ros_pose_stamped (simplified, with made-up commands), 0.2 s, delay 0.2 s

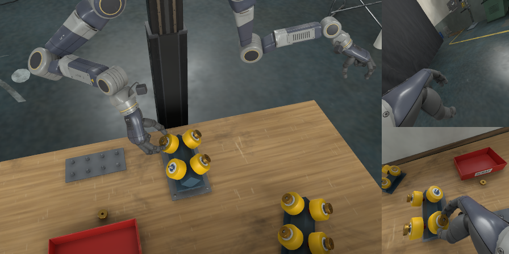R 421 -128 123, 1 71 -71, 82 -41 -40, 34, tips 15 21 125, 23 70 126, 6 71 125, -10 40 66, -21 39 60. L 266 698 81, 19 16 -97, -49 -84 -23, 62, tips 15 -8 124, 24 -85 125, 6 -85 125, -10 -40 67, -21 -39 59. Base. Camera 1009 -188 870, -63 16 -76, 26 97 0
right_pose: {position: {x: 0.4209, y: -0.1282, z: 0.1228}, orientation: {x: -0.821, y: -0.425, z: -0.178, w: 0.338}}
right_gripper: {position: 0.0343}
right_thumb: {thumb_x: 0.0149, thumb_y: 0.0211, thumb_z: 0.1247}
right_index: {index_x: 0.0233, index_y: 0.0696, index_z: 0.1257}
right_middle: {middle_x: 0.0063, middle_y: 0.0712, middle_z: 0.1252}
right_ring: {ring_x: -0.0100, ring_y: 0.0403, ring_z: 0.0661}
right_little: {little_x: -0.0214, little_y: 0.0391, little_z: 0.0600}
left_pose: {position: {x: 0.2657, y: 0.6980, z: 0.0807}, orientation: {x: -0.956, y: 0.265, z: -0.068, w: 0.103}}
left_gripper: {position: 0.0616}
left_thumb: {thumb_x: 0.0149, thumb_y: -0.0083, thumb_z: 0.1242}
left_index: {index_x: 0.0237, index_y: -0.0847, index_z: 0.1251}
left_middle: {middle_x: 0.0062, middle_y: -0.0850, middle_z: 0.1248}
left_ring: {ring_x: -0.0096, ring_y: -0.0398, ring_z: 0.0665}
left_little: {little_x: -0.0210, little_y: -0.0394, little_z: 0.0593}
base: {forward: 0.0000, left: 0.0000, turn_left: 0.000}

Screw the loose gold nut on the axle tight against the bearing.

right_pose: {position: {x: 0.4210, y: -0.1282, z: 0.1228}, orientation: {x: -0.821, y: -0.425, z: -0.178, w: 0.337}}
right_gripper: {position: 0.0096}
right_thumb: {thumb_x: 0.0150, thumb_y: 0.0310, thumb_z: 0.1247}
right_index: {index_x: 0.0234, index_y: 0.0680, index_z: 0.1258}
right_middle: {middle_x: 0.0063, middle_y: 0.0621, middle_z: 0.1252}
right_ring: {ring_x: -0.0100, ring_y: 0.0402, ring_z: 0.0656}
right_little: {little_x: -0.0213, little_y: 0.0391, little_z: 0.0601}
left_pose: {position: {x: 0.2657, y: 0.6979, z: 0.0807}, orientation: {x: -0.956, y: 0.265, z: -0.068, w: 0.103}}
left_gripper: {position: 0.0620}
left_thumb: {thumb_x: 0.0149, thumb_y: -0.0088, thumb_z: 0.1242}
left_index: {index_x: 0.0237, index_y: -0.0841, index_z: 0.1251}
left_middle: {middle_x: 0.0061, middle_y: -0.0852, middle_z: 0.1248}
left_ring: {ring_x: -0.0097, ring_y: -0.0403, ring_z: 0.0661}
left_little: {little_x: -0.0209, little_y: -0.0393, little_z: 0.0593}
base: {forward: 0.0000, left: 0.0001, turn_left: 0.000}
